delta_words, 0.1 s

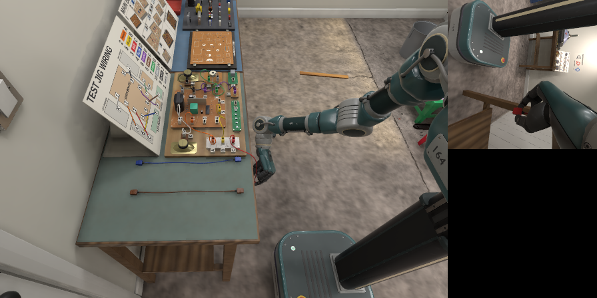R 135 930 494, -55 72 -43, 67 7 -74, 4, tips 14 32 125, 17 57 126, 6 45 62, -10 43 56, -22 42 51. Base. Camera 1550, 1 82 57, 100 -1 0

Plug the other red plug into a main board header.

R right 7 up 7 away 2 tipaway 0 close 4t503517495i502484494m500500500r500500500l501499501 B500500500
